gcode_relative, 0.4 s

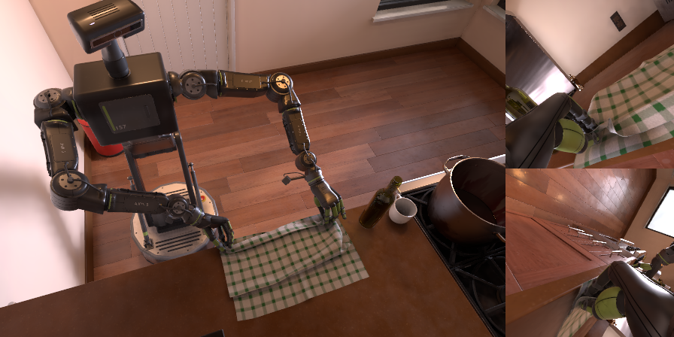R 535 200 934, 86 22 -46, -43 80 -43, 0, tips 14 39 125, 21 49 125, 4 48 126, -13 47 122, -27 48 109. L 542 574 941, 49 10 -86, -85 -18 -50, 0, tips 15 -36 125, 22 -51 126, 3 -52 126, -12 -47 122, -27 -90 109. Camera 929 140 1946, -55 20 -81, 30 95 3

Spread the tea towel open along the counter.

T1 G91 G1 X0.7 Y0.0 Z-1.2
T1 M100 (thumb) -0.1 -1.3 1.7
T2 G91 G1 X0.4 Y0.8 Z-1.1 A0.0 B0.0 C0.0 S0.0
